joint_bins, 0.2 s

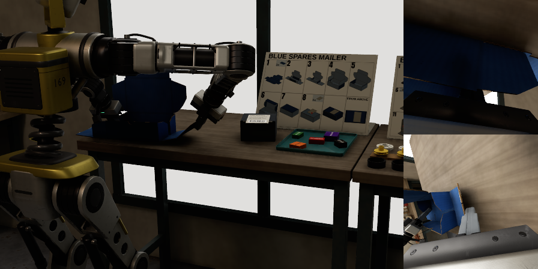R joints 83 67 -106 103 109 -37 25, 462 -225 61, 27 55 -79, 1 -82 -57, 0. L joints 83 36 -113 114 35 -64 -82, 469 111 26, 56 -6 -83, 1 100 -6, 3. Torso joints 379. Base. Camera -1204 -1031 541, 87 41 -27, 42 -91 -3

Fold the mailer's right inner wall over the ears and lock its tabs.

141 126 123 147 91 134 175 0 129 119 127 124 132 116 126 0 128 128 128 128
